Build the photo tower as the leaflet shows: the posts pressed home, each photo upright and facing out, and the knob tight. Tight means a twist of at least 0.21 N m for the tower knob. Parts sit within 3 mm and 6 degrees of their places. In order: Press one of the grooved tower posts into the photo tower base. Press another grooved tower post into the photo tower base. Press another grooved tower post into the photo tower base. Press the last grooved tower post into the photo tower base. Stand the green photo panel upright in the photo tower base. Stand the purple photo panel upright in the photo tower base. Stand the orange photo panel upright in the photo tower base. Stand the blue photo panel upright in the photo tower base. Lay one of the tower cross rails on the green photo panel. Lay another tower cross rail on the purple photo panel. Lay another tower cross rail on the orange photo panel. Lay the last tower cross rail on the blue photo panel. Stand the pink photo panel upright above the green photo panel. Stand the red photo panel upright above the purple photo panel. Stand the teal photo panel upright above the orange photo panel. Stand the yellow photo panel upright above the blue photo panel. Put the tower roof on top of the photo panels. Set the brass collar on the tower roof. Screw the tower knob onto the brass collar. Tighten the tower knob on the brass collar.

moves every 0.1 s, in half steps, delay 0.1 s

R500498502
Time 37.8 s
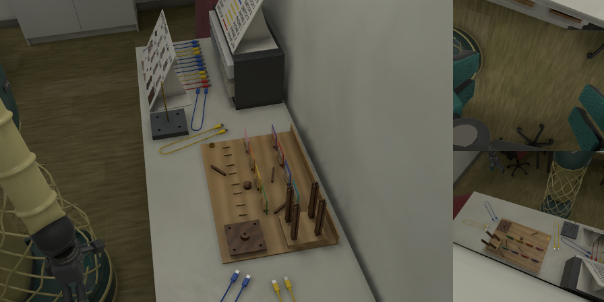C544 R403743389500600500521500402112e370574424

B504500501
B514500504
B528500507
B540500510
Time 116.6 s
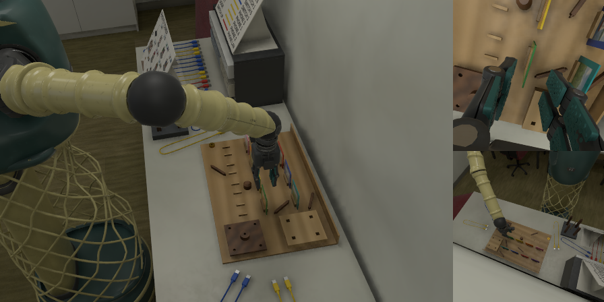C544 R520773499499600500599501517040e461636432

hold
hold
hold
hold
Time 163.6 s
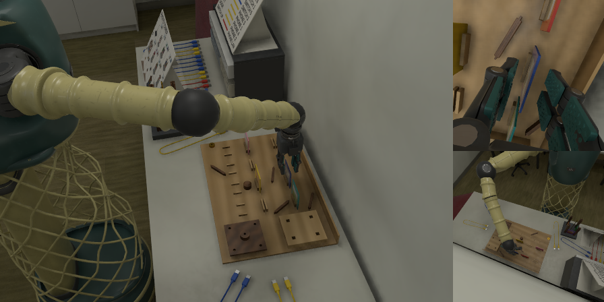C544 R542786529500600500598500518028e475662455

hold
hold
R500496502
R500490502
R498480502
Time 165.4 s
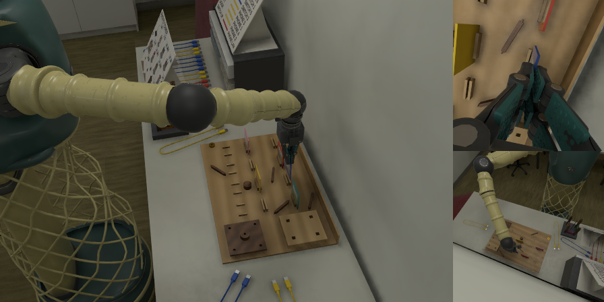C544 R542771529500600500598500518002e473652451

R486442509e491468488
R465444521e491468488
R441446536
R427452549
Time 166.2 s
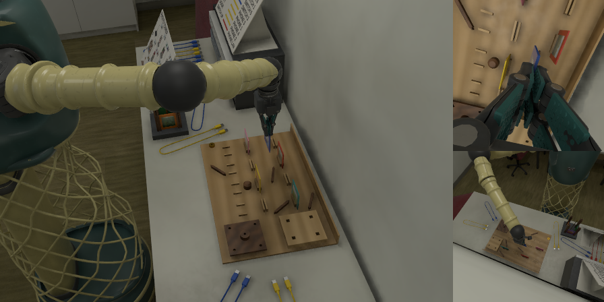C544 R519750544501600499598500518002e469636450

R419468559e499470520
R415464557500498502500e499470522
R411464556e499468524
R411464556e499466531
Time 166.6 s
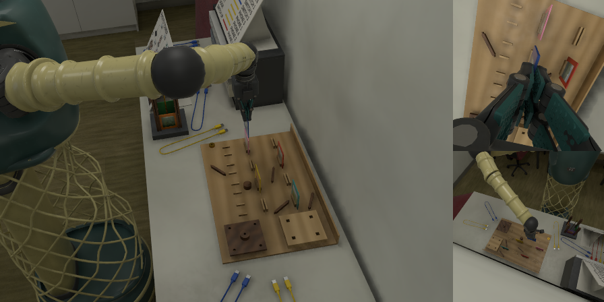C544 R501743556500600499598500519002e469629455

R411466556e500468535
R413466556e500468537
R416464555e499468539
R416462555e498468543
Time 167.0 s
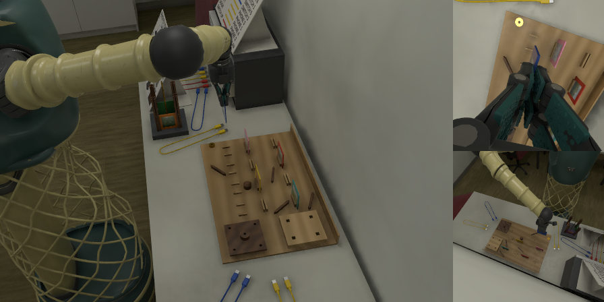C544 R482735568500600499598500519002e469622463

R415462557e499468549
R415466557e498468553
R416464555e496468554
R416464555e494466554
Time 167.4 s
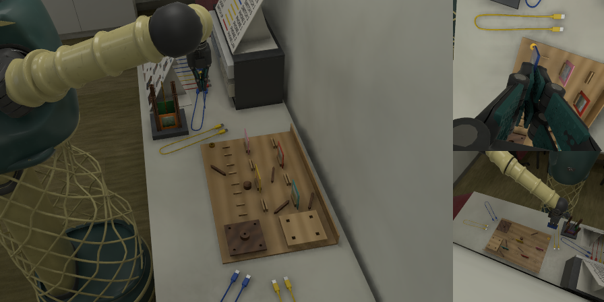C544 R463727580500600499598500519002e468614475

R418462555e493468558
R418464555e492470562
R417466557e491470566
R415468557e488472569
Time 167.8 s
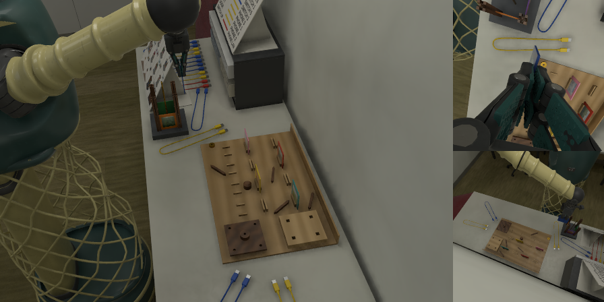C544 R445719592500600499598500519002e466607489

R414470554e484470570
R416472553e482472570
R417476551e481478574
R428504545500498502500e489492573
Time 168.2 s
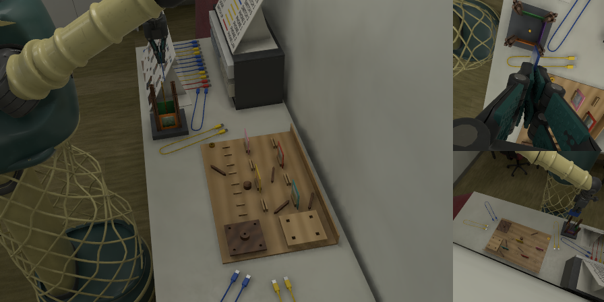C544 R426713603500600499598500519002e461600505

R442532538e496508573
R460552530e502520562
R477562519e507528549
R492572508e509532541
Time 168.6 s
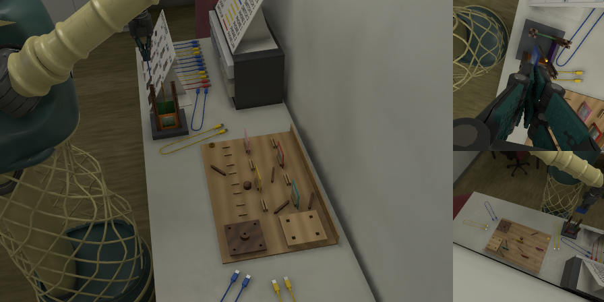C544 R414720611499600498598501520002e461604519

R500574500e514536530
R502558498
R504538501
R502518500
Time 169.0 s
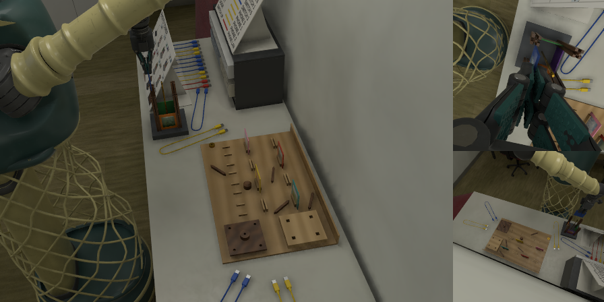C544 R414733611499600499598501520002e463609524

hold
hold
hold
R498510500
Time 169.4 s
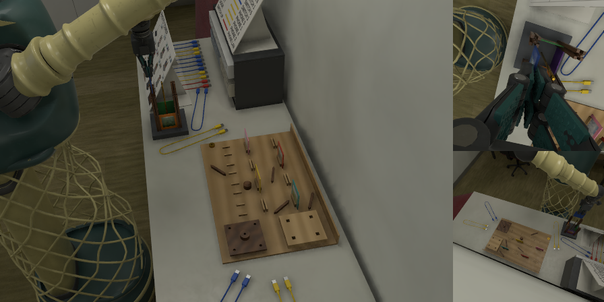C544 R414736611499600499598501520002e463610525

R494522501
R494524501
R498520500e505512505
R500516498e505512503
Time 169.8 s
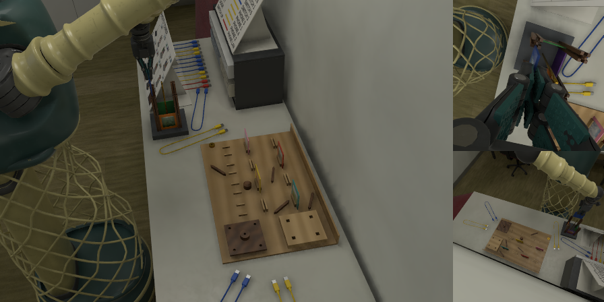C544 R414740612499600499598501520002e463612528

R498514498e503510505
R498510500
R498504500
R498500500500502500500
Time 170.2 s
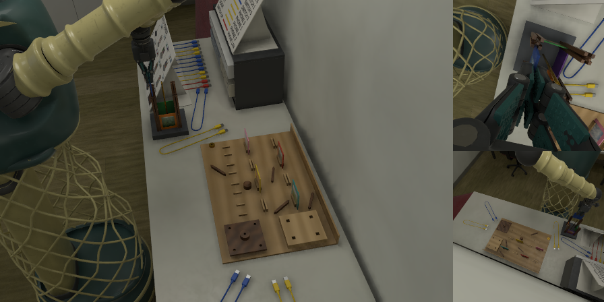C544 R414743611500600499598501520002e464614528

hold
hold
R498510502
R498524502
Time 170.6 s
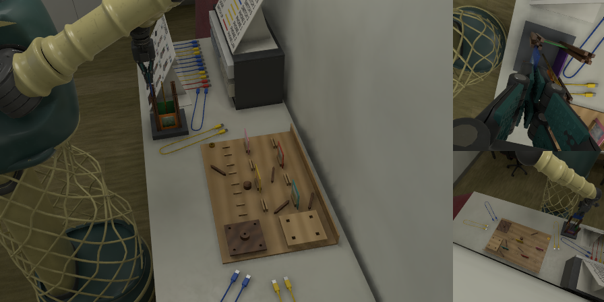C544 R414743611500600499598500519002e464614529

R498540500e509526514
R500552500e510534519
R500558500e510538521
R500560500500500500500e509540523
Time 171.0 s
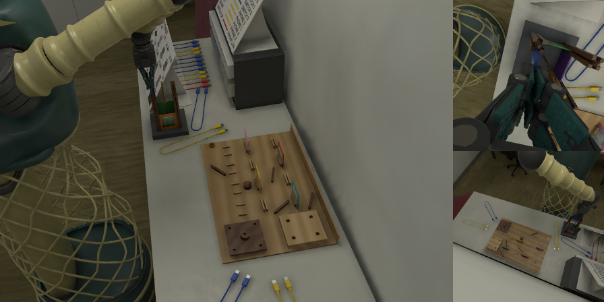C544 R414750611500600499598500519002e464618532

R498556502502500498500e504534528
R500556500503500495500e499528531
R500554500502500492500e499528533
R500556500501500494500
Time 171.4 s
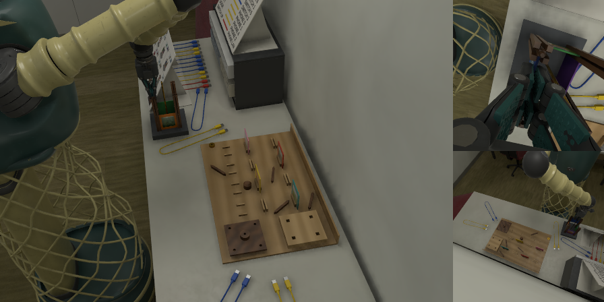C544 R414765611502600500598498520002e465627540

R500556500501500496500
R500558500
R502548500e502538519
R502536500e504534509
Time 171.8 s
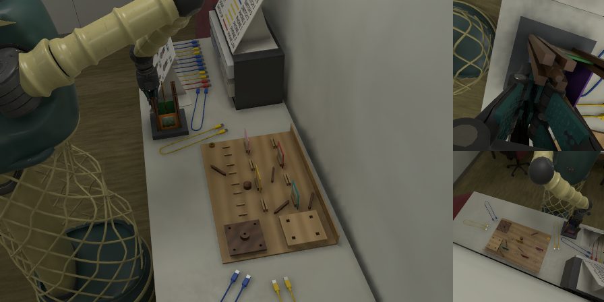C544 R414777611505600500598496519002e465635546

R502524500
R500518498
R500510498
hold
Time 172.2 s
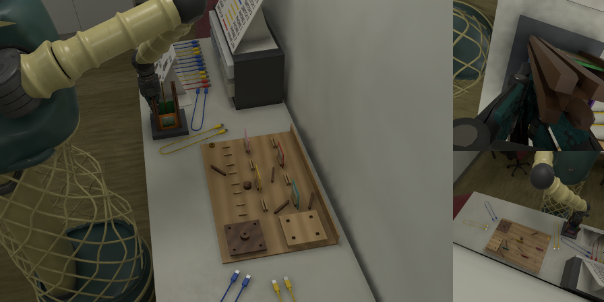C544 R414782611504600500598496520002e466638546

hold
R502502500500500498514
R502502500500500498512
hold
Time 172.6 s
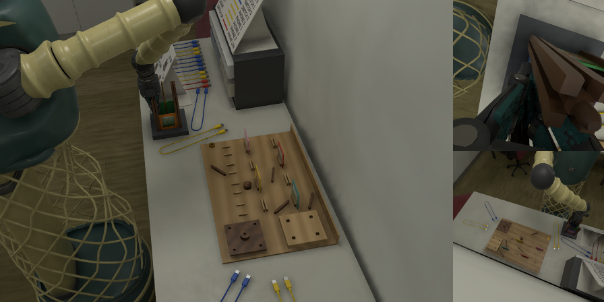C544 R414782611505600501598495520008e466638547

hold
R498492500
R498482502
R500460500
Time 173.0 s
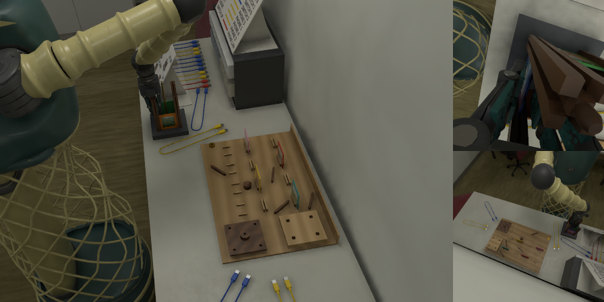C544 R414781611505600501598495520018e465637547

R500434498e498452473
R500414498e496440464
R496402499e490430463
R496394501e487428460
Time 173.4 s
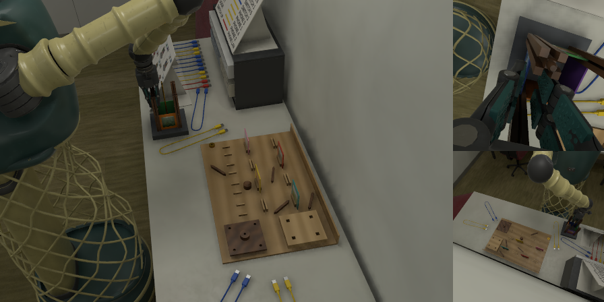C544 R414766611505600501598495520018e464624540

R495392503498500502500e485428458
R498396502498500502522e486436454
R502402500e488444452
R508416492500498502500e494454447
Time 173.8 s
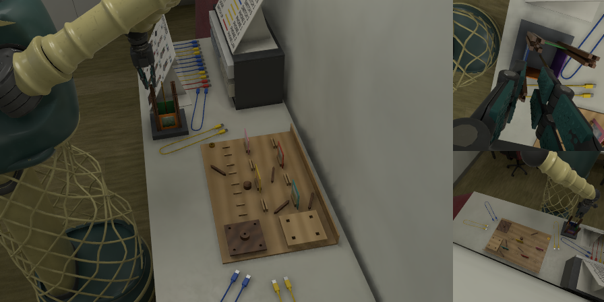C544 R413743611505600500598495519021e461609530

R517434481500494502500e499466442
R530452466500488500500e506480430
R548468450500486502500e512492410
R560492436500484502500e520510402
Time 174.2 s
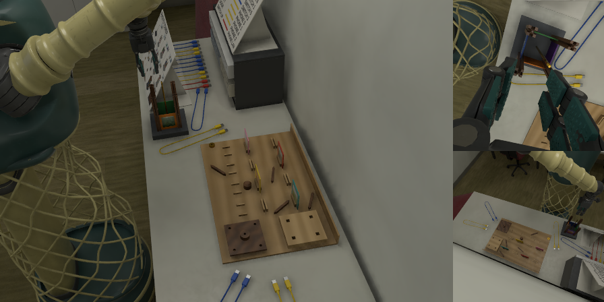C544 R419729606505600501597495526040e462604513

R567518429498482502500e523524409
R567538431498480502500e523532419
R564548435500480502500e519534424
R564552435500480500500e519538426
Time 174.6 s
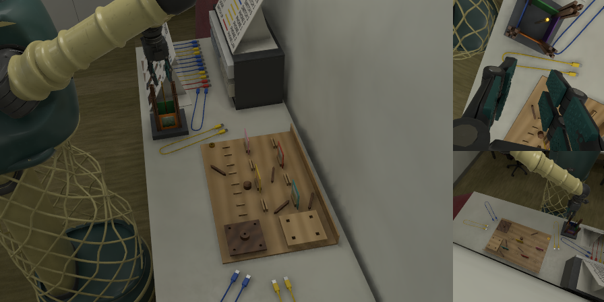C544 R431733592503600501593497537040e466608498

R567550429498480500500e515540424
R568550425498482500500e510538420
R566548425500482500500e504534421
R564548426500480500500e501532424
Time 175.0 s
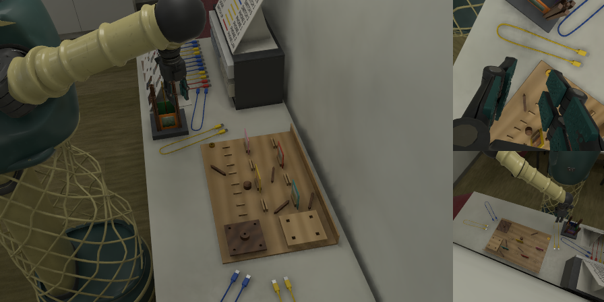C544 R446744577502600501586498551040e470617481

R561548430498480500500e501534433
R559548431498480500500e499536440
R558548433498482500500e497532442
R560548434498482500500e495530441
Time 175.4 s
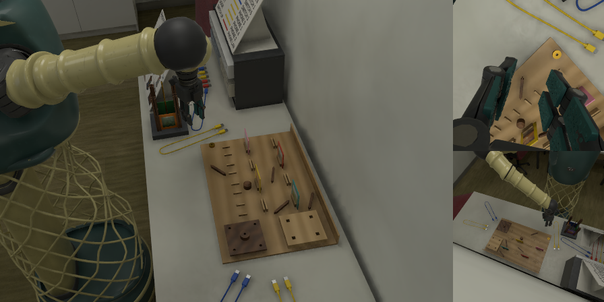C544 R462756560501600501576499565040e470627462

R560544436498482500500e494530447
R556546443498484500500
R544548459500486500500
R530554476500490500500
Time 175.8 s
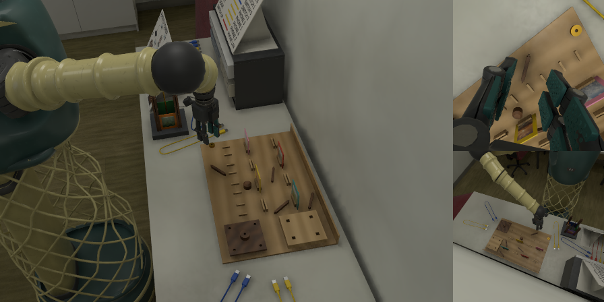C544 R474767546500600500567500574040e469633453

R518560492498494500500e515538514
R506558499e516538518
R500542500e510528510
R498524500
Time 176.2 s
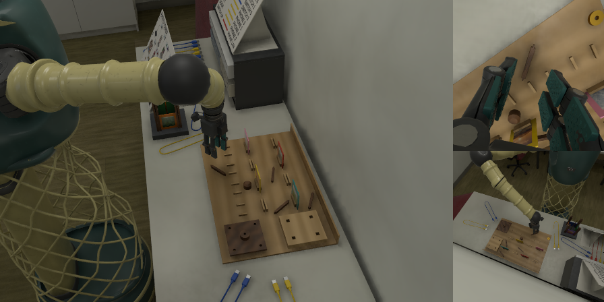C544 R478779544499600499564501577040e472641455

R498508500
hold
hold
hold
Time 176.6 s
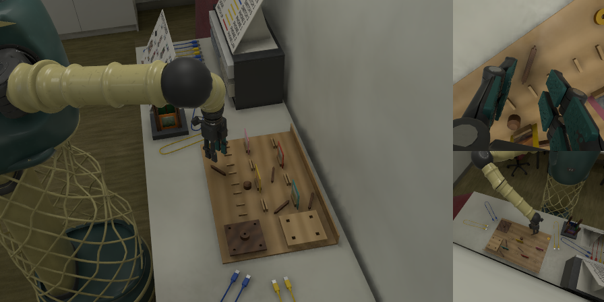C544 R478781544500600499564501577040e472642456

R500508500500500500492
R500520498
R500536500
R499550504e511534513
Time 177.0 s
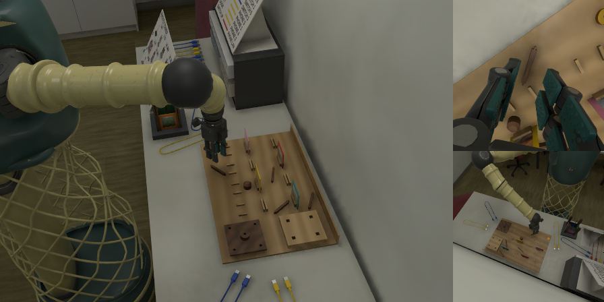C544 R478783544500600499564501577032e473643457

R500558502500502498500
R505558497
R502548498
R498536500e505528505
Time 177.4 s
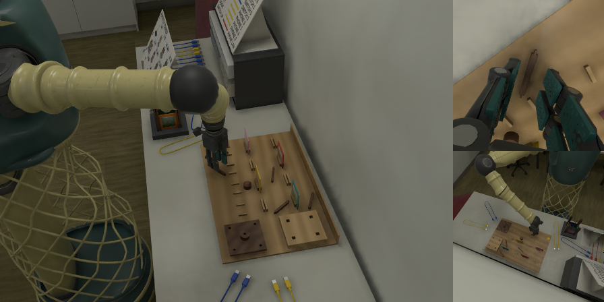C544 R478796544500600499565500576032e476652462

R498526502
R498518500
R500508500
R500502500
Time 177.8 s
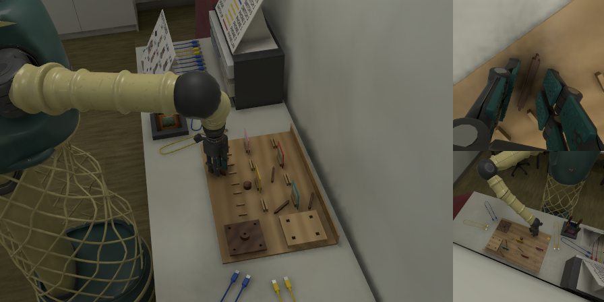C544 R478802544501600500565500576032e476655462

hold
hold
R500500500500500500468
hold
hold
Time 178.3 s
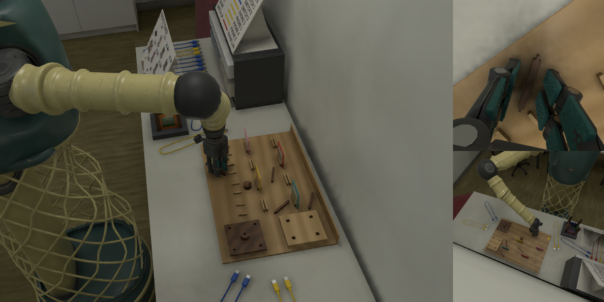C544 R478802544501600500565500576020e476656462

hold
hold
hold
R500494500
R498488498
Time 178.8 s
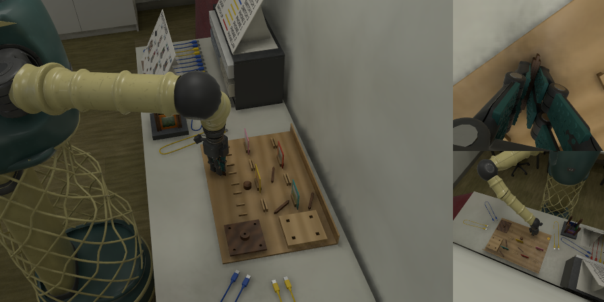C544 R478802544501600500565500576008e476655462

R498480498
R498470498
R498470500
R500478500e495490485
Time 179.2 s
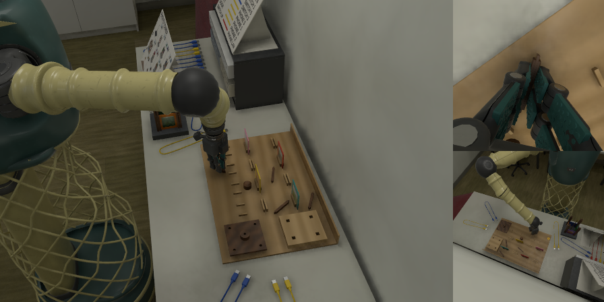C544 R478796543501600500565500576008e475651460

R500488500e497498487
Re499498496
hold
hold
R500486500
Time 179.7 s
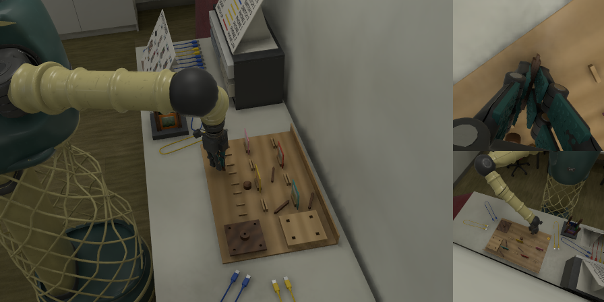C544 R478795543501600500565500576008e475651459

R500470502
R496456509500498500500
R491446521502494502500e494466501
R478442540502488502500e497468512
